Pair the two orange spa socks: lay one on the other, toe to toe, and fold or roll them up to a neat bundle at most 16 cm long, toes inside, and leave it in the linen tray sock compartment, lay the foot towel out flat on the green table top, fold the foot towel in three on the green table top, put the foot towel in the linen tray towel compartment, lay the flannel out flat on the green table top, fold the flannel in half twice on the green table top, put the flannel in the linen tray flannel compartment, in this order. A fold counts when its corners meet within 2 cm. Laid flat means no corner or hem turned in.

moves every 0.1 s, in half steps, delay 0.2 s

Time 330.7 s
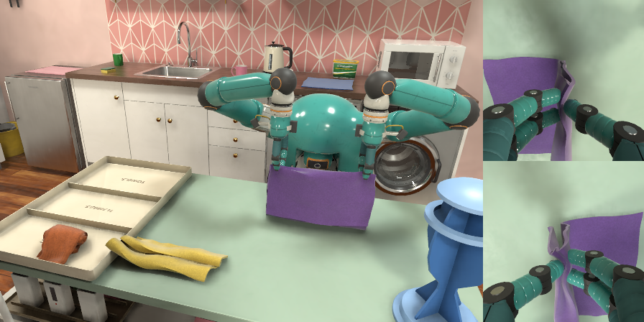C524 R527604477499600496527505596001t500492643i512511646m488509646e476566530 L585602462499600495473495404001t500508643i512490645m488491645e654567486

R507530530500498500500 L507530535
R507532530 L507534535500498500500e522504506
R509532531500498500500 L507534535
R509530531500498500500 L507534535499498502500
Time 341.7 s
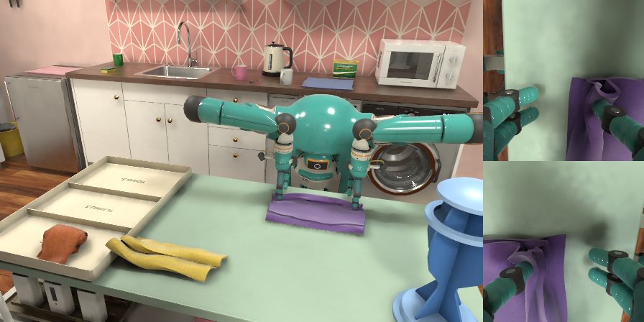C524 R535643511501600502522498598056t500461646i512534646m488534647e464579535 L593643499500600502478502402055t500538646i512466647m488466647e667578486

Rt500505500 Lt500495499
hold
hold
Rt500503499
Lt500499500
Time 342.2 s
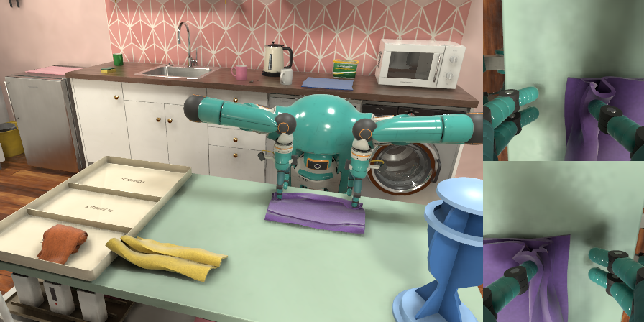C524 R535643511501600502522498598052t500465646i512534646m488534647e464579535 L593643499500600502478502402051t500534645i512466647m488466647e667578486

R497500501499502502500t500499499i500503500m500503500 L500500500497502501500t500503500i500496500m500496500
R495494496492506503500t500498500 L498494495492506503500t500504500e500488504
R493488488489508504500t500494500i500506500m500506500 L494488484489508504500t500507500i500495500m500494500
R492488476492504503500t500491500i500505500m500505500 L491488473490504502500t500510500i500494500m500494500
R491492464495502502500t500492500i500505500m500505500 L490490462
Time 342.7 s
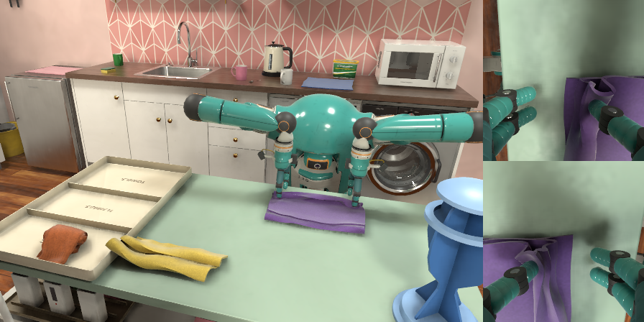C524 R535642511499600498525502597054t500465645i512536646m488536647e464578535 L593642498499600498475498403055t500536645i512463647m488463647e667577486

R490496457t500491500i500507500m500507500 L485494453497500501500t500510500i500491500m500491500
R488498456t500495500 L484498450t500505500i500494500m500494500
R488500456t500492500i500509500m500509500e502500496 L488502452t500510500i500489500m500489500
R488504461501500498500t500495500i500506500m500505500 L490506457500500500500t500505500i500495500m500494500
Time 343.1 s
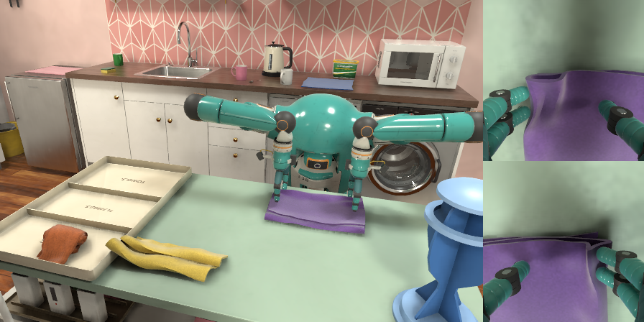C524 R532640503498600495526505596072t500455645i512543647m488543647e464578535 L591640489498600495474494404075t500547645i512455647m488455647e666577486

R491508469504500497500t500494500i500507500m500506500 L492510467503500499500t500508501i500491500m500491500
R494512481505500498500t500496500i500504500m500504500 L494514477505500498500t500505500i500493499m500493499
R496512489504500500500i500503500m500503500 L496514489505500498500m500494500
R499510497m500502500 L499510497i500498500m500496500
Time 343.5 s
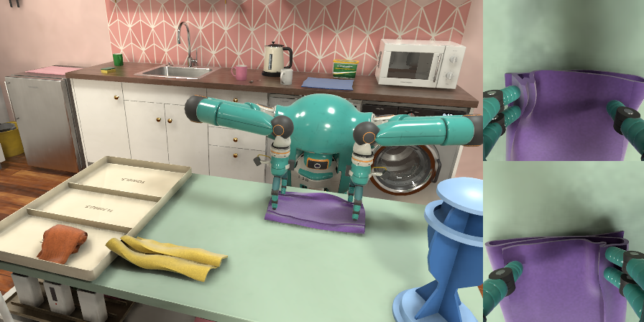C524 R530641495500600497526503596087t500448645i512552647m488551647e465579534 L589641481499600497474497403093t500556646i512446647m488446647e664579484

R500506500503500499500 L499508502502500501500
Li500501500
R500504500 L500504500500500500500
Li500502500m500501500
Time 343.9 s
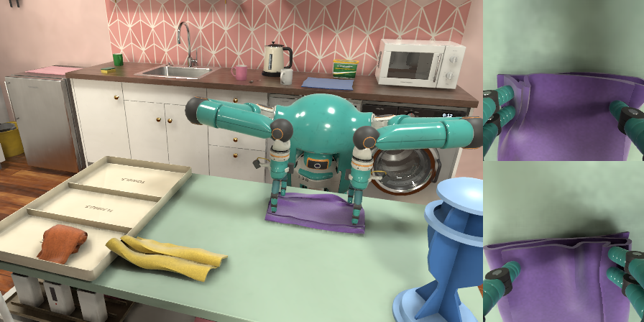C524 R530642495500600500526500596090t500446645i512554646m488554647e465580532 L588643480499600500474500403099t500557645i512442647m488441646e663580484

Lt500501500
Ri500499500
Rt500497500i500502500m500503500 Lt500504500i500499500m500499500
R498504499t500496500i500503500 L499502497i500498500
R497504496t500493500i500506500m500506500 L498502495t500507500i500495500m500495500
R498502495t500493500i500506500m500506500 L499502493t500506500i500495501
R498502495t500492500i500507500m500508500 L499502493t500508500i500493501m500494501
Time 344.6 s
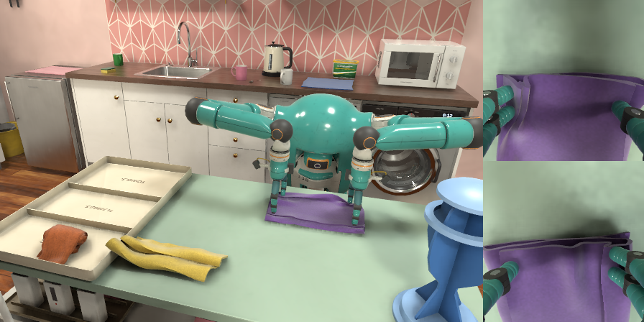C524 R530643494500600500526500597095t500444645i512555646m488555647e465580532 L588643480500600500474500403103t500560645i512441646m488440646e663580483

R499504493t500493499i500507500m500507499 L498502495t500507499i500494500m500494500
R499504493t500493499i500508500m500508499 L496502494t500507499i500493499m500494500
R498504495t500494499i500507500m500508499 L497502492t500506499i500494499m500495500
R497504496t500499500 L498502495i500498500m500496500
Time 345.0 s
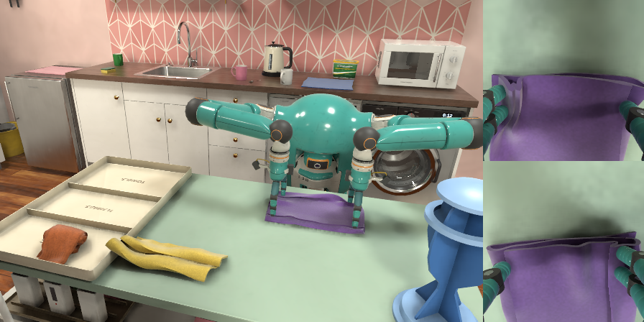C524 R530643493500600500526500596111t500435645i512563647m488563646e466581532 L588643479500600500474500403119t500569645i512433647m488433646e663581483

Rt500502501 L499500497t500502499i500502500
Rt500503501m500501500 Lt500500499m500501501
Rt500505501i500499500m500498501 Lt500495502i500502501m500502501
Rt500509502i500495502m500493502 Lt500490503i500504502m500507502
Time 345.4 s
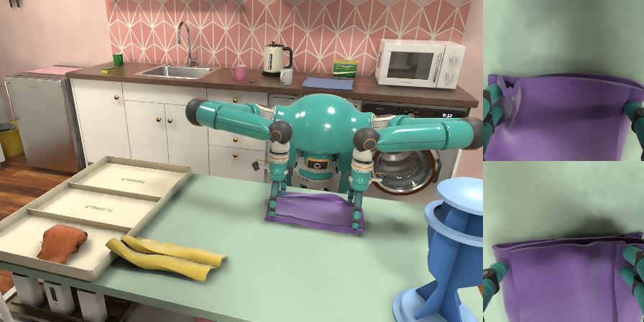C524 R529643492500600500526500597119t500433645i512569646m488569646e466581532 L588643478500600500474500403126t500573644i512431646m488428646e662581483

Rt500514502i500490503m500488503 Lt500486504i500508503m500510503
Rt500517502i500486503m500485503 Lt500486503i500509503m500511503
hold
Rt500506500i500492501m500491501 Lt500496500i500503500m500505501
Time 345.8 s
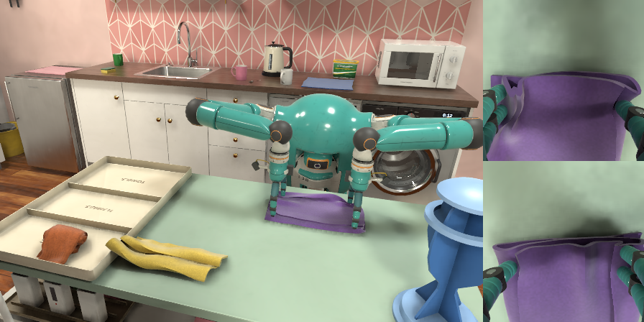C524 R529643492500600501526499597103t500444647i512565648m488564647e466581532 L588643478500600500474499403110t500562647i512436648m488433648e662581483

Rt500500499i500496500m500495500
Rt500496499i500498500m500497500 Lt500503499i500500499m500501500
Rt500495499m500498500 Lt500503499i500499499m500500499
Rt500497499i500498499m500497499 Lm500501499
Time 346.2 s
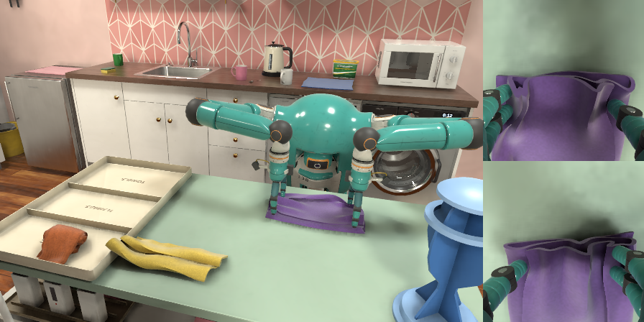C524 R529643492500600501526499597089t500452647i512559648m488558648e466581532 L588643478500600500474500403101t500556648i512439649m488437649e662581483

Rt500498499i500499499m500498499 Lt500502499m500501499
Rt500498499 Lt500502499i500500499
Lt500502499
R498502499497500501500 Li500499499
Rt500499500i500499500m500498500 Lm500500499
Rt500499500m500499500
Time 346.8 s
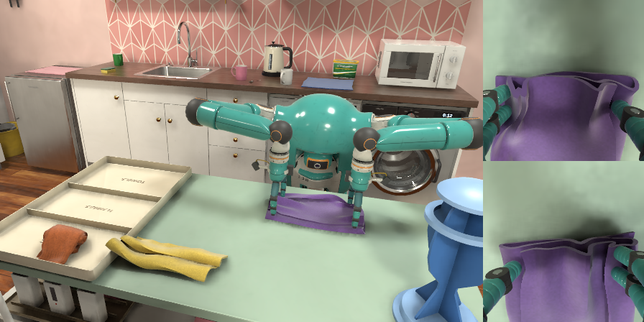C524 R529643492500600500526500597096t500446646i512560647m488558646e466581532 L588643478500600500474499403106t500561646i512438647m488437647e662581483

hold
R500502500503500499500t500503500i500496501m500496501 L499500497503500499500t500497500i500503500m500504501
R501498503511500496500t500505500i500494501m500494501 L499496497511500496500t500492501i500507501m500507502e492494498
R499494502518500495500t500504500i500495501m500495501 L499494497516500494500t500489501i500509501m500509502
R498490495523500494500t500495500i500501500m500499500 L498490495519500494500t500492500
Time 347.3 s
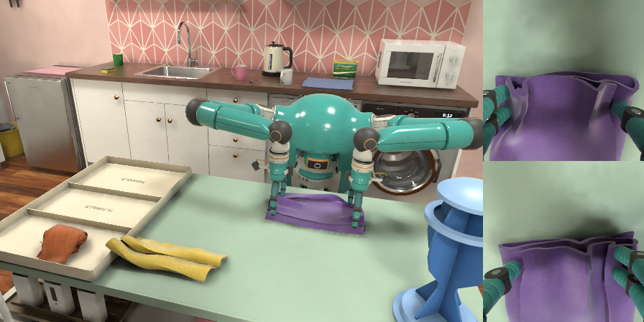C524 R529643492501600502526497596094t500447646i512559647m488558647e466581532 L588643478500600501474501403104t500559646i512439647m488438647e662581483

R495488487525500494500t500496500i500501500m500499500 L497490488521500494500t500488500i500509501m500510501
R494488481523500494500t500501500i500498500m500497500 L495490482518500495500i500508500m500509500
R494492479518500495500t500512500i500490500m500490500 L494496479515500496500t500482498i500515499m500516499
R494498477511500496500t500523499i500482500m500482500 L495498478511500496500t500480496i500518498m500518498
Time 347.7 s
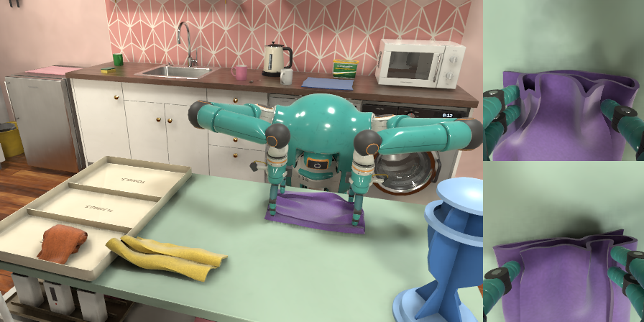C524 R529640491505598520526480594093t500445646i512557647m488555647e468582529 L587641476504599516475516405080t500546647i512449648m488448648e658581482

R495502478t500521498i500483500m500483500 L495502478508500497500t500479494i500518497m500518497
R494504479497500501500t500494499i500500499m500498499 L493504479503500499500t500478493i500523495m500523495
R496506480489500504500t500495500i500497499m500496499 L493506483495500502500t500509502i500499500m500500501
R498508486484500506500t500504500i500496499m500497500 L495506487488500503500m500494502
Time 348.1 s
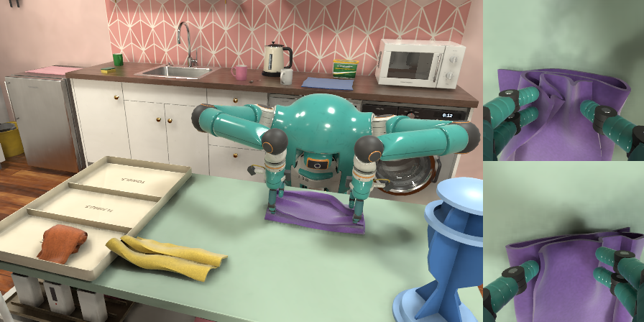C524 R528640486507596526525473593055t500467645i512540647m488538647e471584525 L586640471506597523475524406037t500523642i512469646m488469646e654582480

R499508493479500507500t500517498i500489499m500490499 L498506490479500506500i500490502m500490502
R499508497474500507500t500502500i500497500m500498500 L499506497474500507500m500493500
R499506502475500506500t500504500i500495500m500495500 L499506502474500507500
R501504503478500505500t500494501i500500501m500502500 L501506503479500506500m500496500
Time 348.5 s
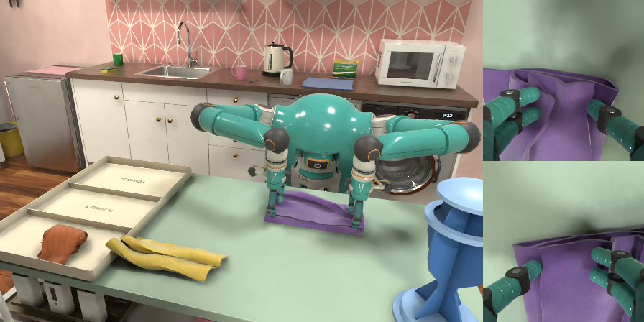C524 R527642483503599513526486596047t500470645i512535646m488533646e471584526 L585642468503599512475513404050t500533645i512467646m488467647e655582480

R500502500485500504500m500502500e491486513 L502506501487500505500
R500500500i500501500
L500506500t500501500i500500501m500498501
R500502500500500500500
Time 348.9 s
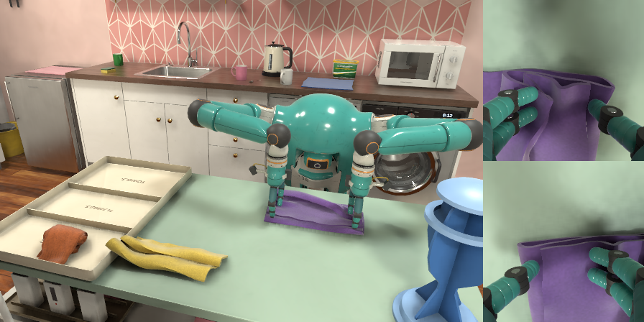C524 R527642483500600499526501597052t500465645i512535647m488534646e468581530 L585642469499600499474499403052t500535645i512466646m488465646e659581482

hold
Lm500499501
L501500503501500498500
Rm500501501 L502490505504500497500
L503482508505500498500
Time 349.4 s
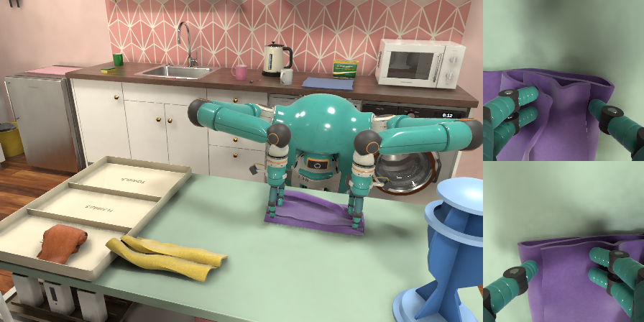C524 R527642484500600499526501597053t500465645i512535647m488534646e468581530 L585642469499600499474499403053t500535645i512466647m488465646e659581482

Ri500499500 L505474509
Rm500501500 L503470504m500499500e499482506
R500500500 L496470494m500501499
L493478479
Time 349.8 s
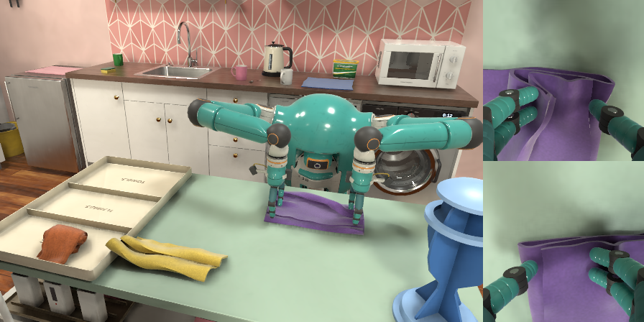C524 R527642484500600499526500597053t500464645i512535647m488534647e468581530 L586638470500600502474502403053t500535645i512466647m488464647e659580482

L491488469
L490500462
L489512459
Rm500501500 L492520467
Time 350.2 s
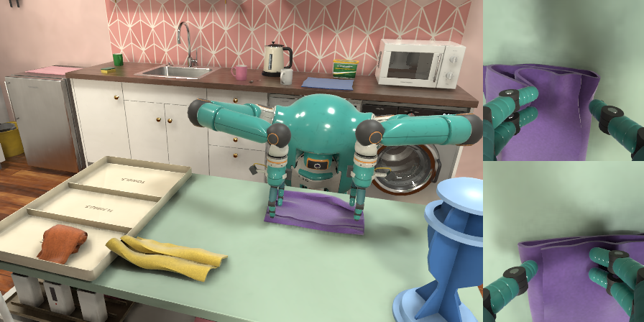C524 R527642484500600499526500597053t500464645i512535647m488534647e468581530 L585633466500600502474502403052t500535645i512466647m488465646e657578482

L495526478
L499528493
L502524505
L506518516
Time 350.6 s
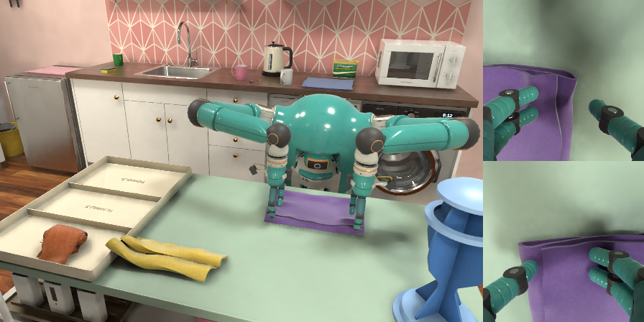C524 R527642484500600499526500597053t500464645i512535647m488535647e468581530 L583637459500600503474503403052t500535645i512466647m488465646e654580480

L506512523
L507506528
L507502528i500500499
L507502526
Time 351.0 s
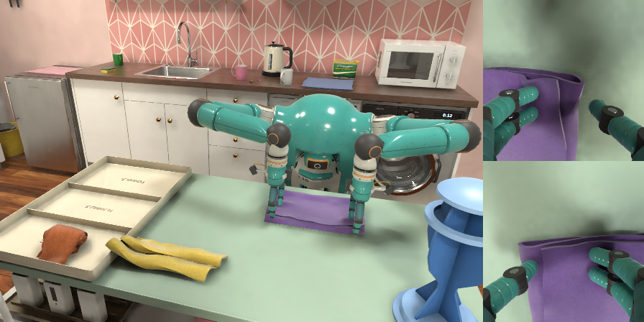C524 R527642484500600499526500597053t500464645i512535647m488535647e468581530 L584641462500600502474502403052t500535645i512466647m488465646e655582480

L506502521
L504500515
Le501492503
hold
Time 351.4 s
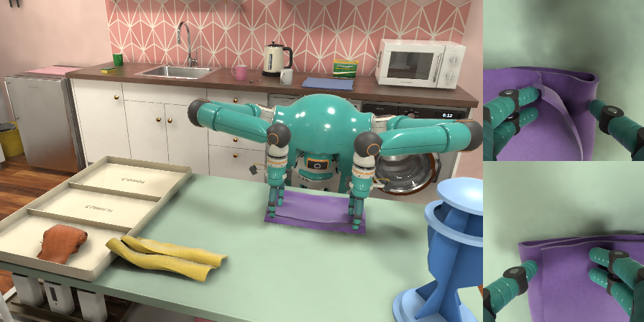C524 R527642484500600499526500597053t500464645i512535647m488535647e468581530 L585642467500600502474502403052t500535645i512466646m488465646e658582481

hold
Rm500501500
Rt500501500m500500499 L500502500497500501500
R501502503t500508499i500494499m500494499 L500500504490500502500t500493499i500505500m500505500
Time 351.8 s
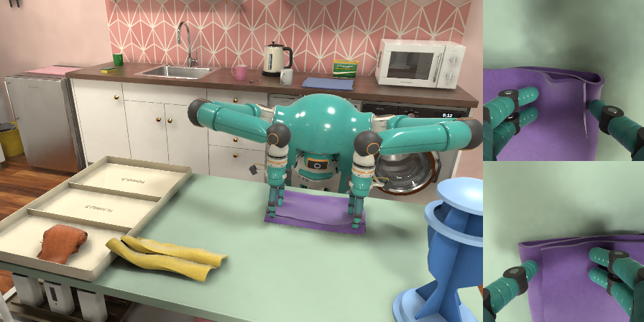C524 R527642484500600499526500597053t500464645i512535647m488535647e468581530 L585642468500600502474502403052t500535645i512466646m488465646e658581482

R502502505502500501500t500515497i500488498m500489498 L503500508485500504500t500486498i500510499m500510499
R501502507t500524493i500481496m500481496 L502500510487500505500t500477494i500517497m500517497
R502502505t500524491i500479495m500479495 L503502508489500504500t500475491i500521494m500521494
R502502505t500518494i500483496m500483496 L501502507t500481493i500518495m500518495
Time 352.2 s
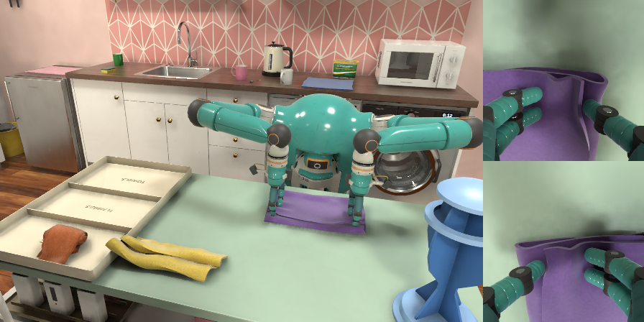C524 R527643484500600500526500597035t500475644i512527645m488527645e468581530 L585642469499600495474494403036t500526644i512472646m488472646e660580482

R502500505501500498500t500508498i500490498m500490498 L501502507t500491498i500511498m500511498
R501500507t500501503i500496501m500496501 L503500508t500519509i500489505m500490505
R503500508t500499503i500498501m500498501 L504500506t500515508i500491505m500491505
R503500508m500498501 L503502508t500506504i500497502m500496502
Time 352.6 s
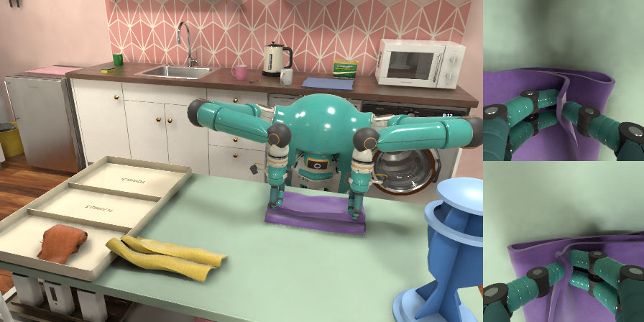C524 R528643486500600501526499597003t500492639i512512643m488512642e468581530 L586642471497600491475491404002t500508639i512488643m488488643e661580483

R502500505t500499502i500499500m500499501 L503502508t500493498i500505499m500504499
R500502504t500497502i500500501m500500501 L502500505t500491497i500506498m500506498
R501502503t500497502i500501501m500501501 Lt500495499i500503500m500503500
Rt500497502i500501501 Lt500500501
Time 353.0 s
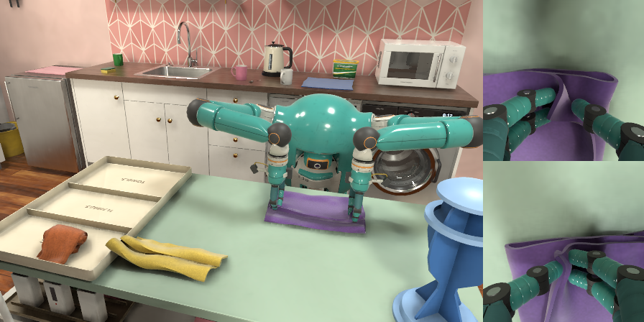C524 R528643487500600501526499597004t500491642i512512644m488512645e467581530 L586642472497600491474491404014t500515644i512485645m488484645e662580483

Rt500497502m500502501 Li500499501m500499501
Ri500502501 Lt500502501
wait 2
Rt500499500 Lm500499501
Rt500502499i500499500m500499500 L499500502t500497499i500503500m500503500
Rt500507497i500495499m500495499 L501500503t500489496i500508498m500508498
R500500500t500515493i500489496m500489496 L501500503t500481491i500515494m500515494
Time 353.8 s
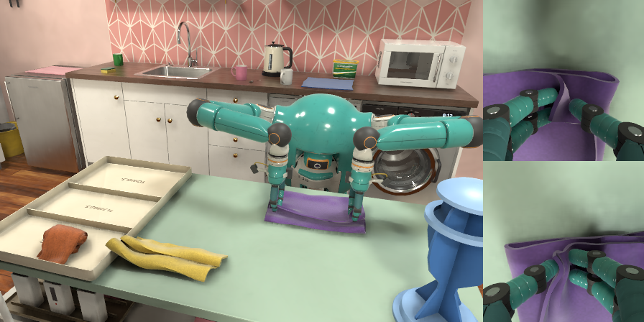C524 R528643487500600501526499597010t500486645i512513645m488513645e467581530 L586642473497600491475491404012t500514644i512486646m488485646e662580483

Rt500522489i500483493m500483493 L499498502t500479489i500517492m500517492
Rt500520489 Li500515493m500515493
Ri500485493m500485493 Lt500483491
R500494500t500519489 L502496501
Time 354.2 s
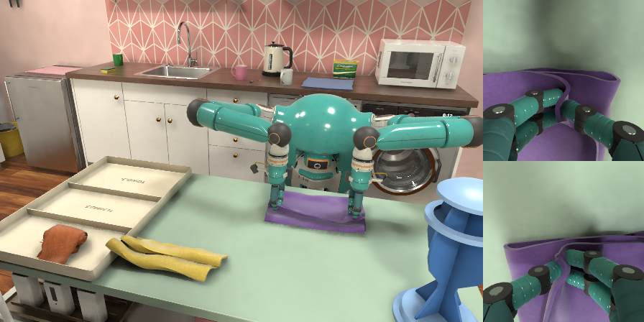C524 R528643487500600501526499597000t500491643i512509644m488509644e467581530 L586642473497600491475491404000t500506642i512492644m488492644e662579483

R501488503 L503490504
R502478505m500485493 L504480506503500499500
R503470508502500501500 L504472506505500498500
R505466509 L504468506508500497500
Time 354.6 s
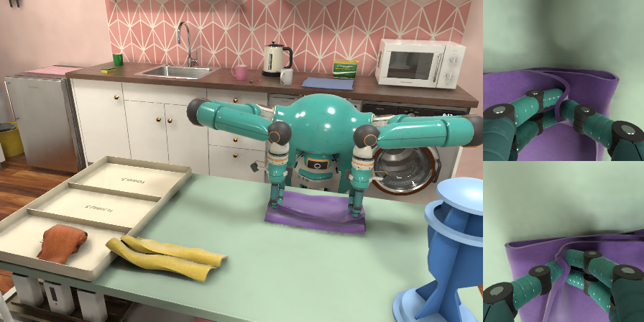C524 R528641488500600501526499597000t500492643i512509644m488508644e467580531 L587640474497600491475491404000t500506642i512492644m488492644e662579484

R505468509 L503466508508500497500
R502468510 L502468510505500498500
R501468512501500498500 L502468510505500498500
R503468512 L502470510507500499500
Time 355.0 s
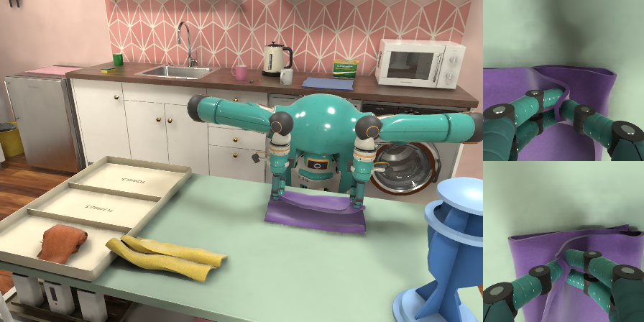C524 R529634490500600501526499597000t500492643i512508644m488508644e468578531 L587633475499600496474496403000t500506642i512492644m488492644e662577484

R503468512 L500472509507500499500e496484505
R504476511502500501500 L501478507505500498500
R503484508 L502484505
R503492504
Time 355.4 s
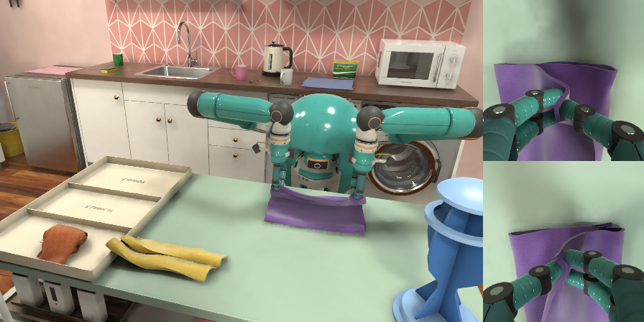C524 R529627492501600502526498597000t500492643i512508644m488508644e467575533 L588627477500600501475501403000t500505642i512492644m488492644e662574485

R500496500 L500498500
hold
hold
hold
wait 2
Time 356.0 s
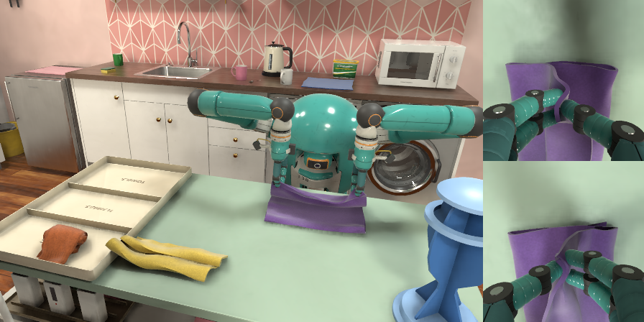C524 R530626493501600503526497597000t500492643i512508644m488508644e468574533 L588625478500600502474502403000t500505642i512492644m488492644e661573486

hold
R500494500 L500496500
R499488497 L500492500
R499482493 L500488496
R498478490 L501486494
R497478488 L502486492
R495482487 L500486491
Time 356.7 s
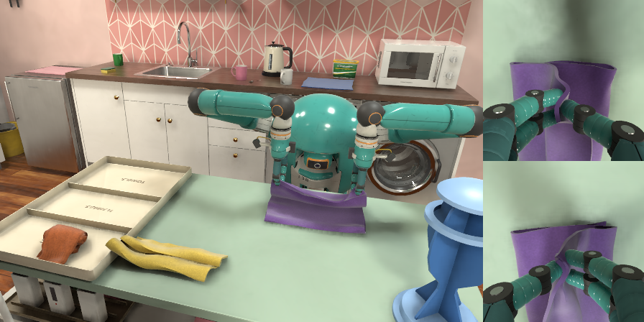C524 R530623492501600502526497597000t500492643i512508644m488508644e468573533 L588624478500600502474502403000t500505642i512492644m488492644e661573486

R496486485 L498488490
R495490482 L497492488
R494492479 L496496485
R492494476 L496496485
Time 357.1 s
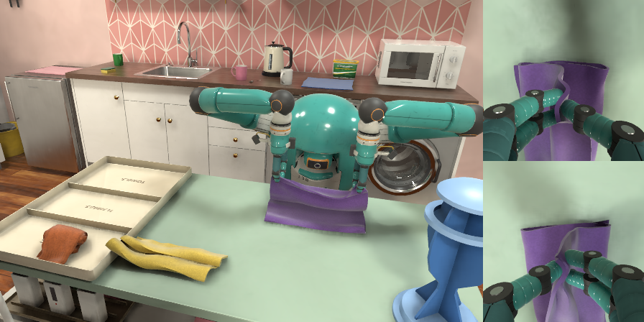C524 R529619489501600503526497597000t500492643i512508644m488508644e469572533 L588621476500600502474502403000t500505642i512492644m488492644e661572486

R493496479 L497498488
R496500485 L495498491
R499500493 L498498495
hold
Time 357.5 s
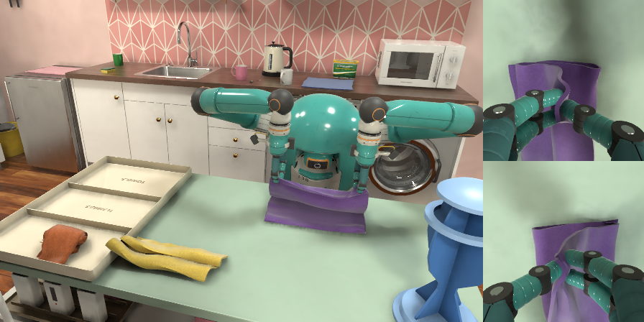C524 R527618485501600503526497597000t500492643i512508644m488508644e471572531 L587620473500600502474502403000t500505642i512492644m488492644e659572485

L500500500
hold
hold
hold
R501494507 L502496505
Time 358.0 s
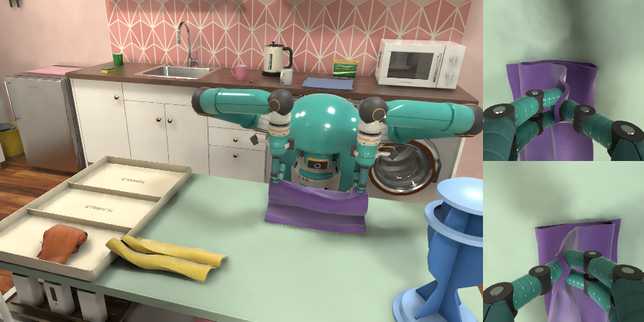C524 R527618484501600503526497597000t500492643i512508644m488508644e471572531 L587620472500600502474502403000t500505642i512492644m488492644e659572485

R504488515 L505490513
R506478523e498482513 L506484523
R509472531 L507480530
R512470539 L509478536
R513472542 L510478538
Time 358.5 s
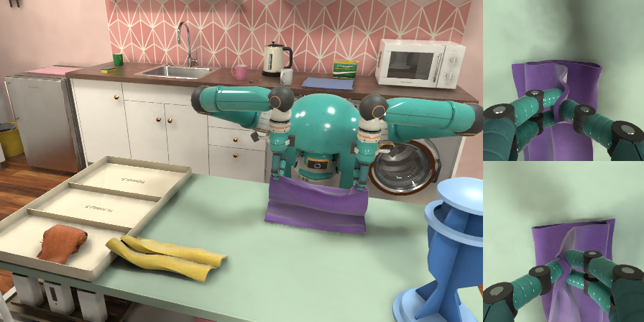C524 R528615487501600502526498597000t500492643i512508644m488508644e471570532 L587618475500600502475502403000t500505642i512492644m488492644e660571486

R512474544 L511484541
R513480546 L510488543e512486512
R515484547 L510492543
R515486547 L512492544
